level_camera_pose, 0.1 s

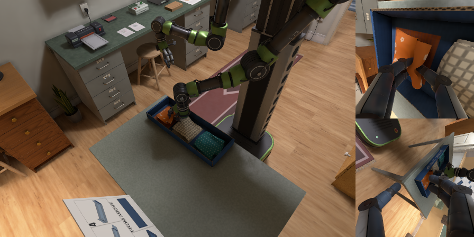R -104 795 1106, 30 67 -68, 27 -74 -61, 57, tips 0 -38 145, 12 37 146, -12 36 146. L -88 914 779, -46 81 36, 63 59 -50, 0, tips 0 8 147, 12 -7 147, -12 -7 148. Base. Camera 950, -5 77 64, 100 7 0
R474699527530567432527426439057t500500500i500500500m500500500 L478728445454581536563559450000t500500500i500500500m500500500 B500500500

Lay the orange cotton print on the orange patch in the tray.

L477728446459585532567552447014t500512499i500487500m500488499
